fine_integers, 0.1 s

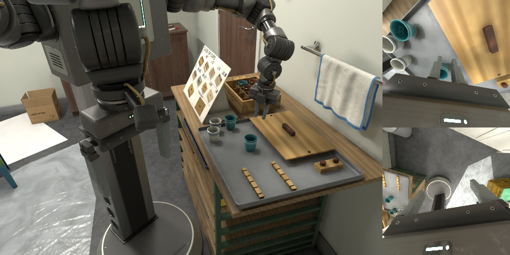R 544 -275 430, 0 0 -100, 0 -100 0, 110. L 336 450 130, -10 -2 -99, 97 23 -10, 23. Base. Camera 863 -449 718, -62 58 -53, 71 70 -7
54376,-27531,43041,31408,-5,-11,11000,33592,45044,12973,-19019,-24166,1185,2275,0,0,0

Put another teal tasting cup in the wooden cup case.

54380,-27551,43045,31414,-2,-8,11000,34913,42089,12933,-19033,-24156,1200,2575,0,8,-1
